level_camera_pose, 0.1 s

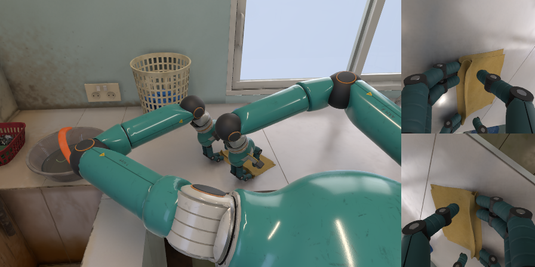R 154 577 672, 36 87 34, -68 49 -54, 25, tips 0 -22 145, 12 20 146, -12 20 146. L 74 577 763, 42 86 28, 66 -50 55, 25, tips 0 22 145, 12 -20 146, -12 -20 146. Camera 1467, 0 55 83, 100 0 0
R539644418536587534432549446025t500500500i500500500m500500500 L518644441542586528566450555025t500500500i500500500m500500500

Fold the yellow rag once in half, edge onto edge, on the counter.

R539644418536587534432549446031t500498500i500504500m500504500 L518644441542586528566450555031t500503500i500497500m500497500
